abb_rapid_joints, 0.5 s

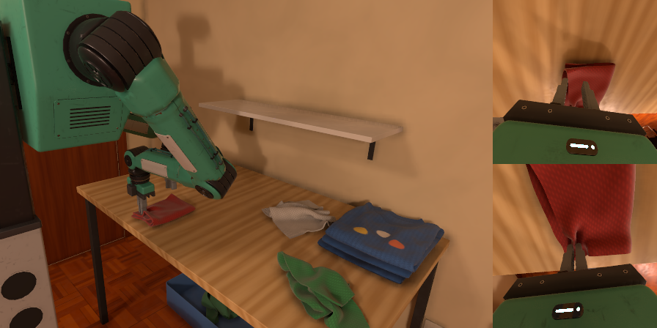R joints 39 -1 -96 90 35 -83 95, 314 168 29, 6 8 -99, 0 -100 -8, 5. L joints 39 45 -70 105 62 -76 55, 456 194 78, -10 -17 -98, 1 -99 17, 28. Torso joints 778. Base. Camera -223 -848 584, 69 65 -32, 69 -72 4
T_ROB_R: MoveAbsJ [39.2,-1.5,-95.5,90.0,35.3,-83.1,95.5], vmax, fine, tool0;
T_ROB_R: g_MoveTo 4.6;
T_ROB_L: MoveAbsJ [39.1,45.5,-70.4,105.1,62.3,-76.1,54.6], vmax, fine, tool0;
T_ROB_L: g_MoveTo 28.4;
Set_torso [778.4];
Set_base [0.0,0.0,0.0];

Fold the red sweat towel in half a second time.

T_ROB_R: MoveAbsJ [40.1,-3.5,-95.3,89.7,36.7,-87.9,96.0], vmax, fine, tool0;
T_ROB_R: g_MoveTo 2.5;
T_ROB_L: MoveAbsJ [39.1,45.5,-70.4,105.2,62.4,-76.2,54.7], vmax, fine, tool0;
Set_base [0.0,-0.1,0.0];
